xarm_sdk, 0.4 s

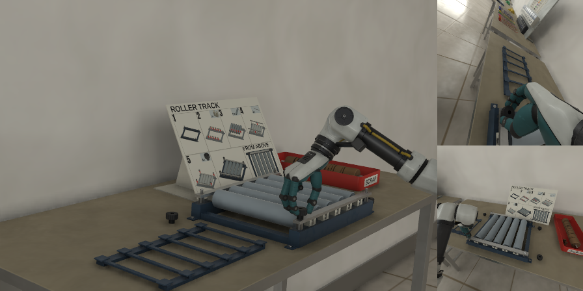R 502 -249 91, 0 0 -100, 65 76 0, 21, tips 19 28 124, 23 64 125, 5 64 125, -10 43 56, -22 42 51. Base. Camera 90 1221 532, 39 -90 -19, -91 -40 5
arm.set_servo_cartesian([502.3, -248.9, 91.0, 179.8, -0.1, 139.2])
arm.set_gripper_position(187)
arm.move_thumb(19.2, 28.2, 123.8)
arm.move_index(22.8, 64.2, 125.0)
arm.move_middle(4.5, 64.5, 125.1)
arm.move_ring(-10.1, 42.7, 55.7)
arm.move_little(-21.9, 41.9, 50.8)
base.move(0.0, 0.0, 0.0)

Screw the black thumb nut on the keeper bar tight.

arm.set_servo_cartesian([502.2, -250.1, 90.5, 180.0, -0.1, 114.5])
arm.set_gripper_position(55)
arm.move_thumb(20.9, 77.3, 94.8)
arm.move_index(19.9, 38.6, 113.4)
arm.move_middle(4.7, 36.8, 109.9)
arm.move_ring(-10.6, 42.3, 56.1)
arm.move_little(-21.2, 41.0, 51.5)
base.move(-0.1, 0.0, 0.0)
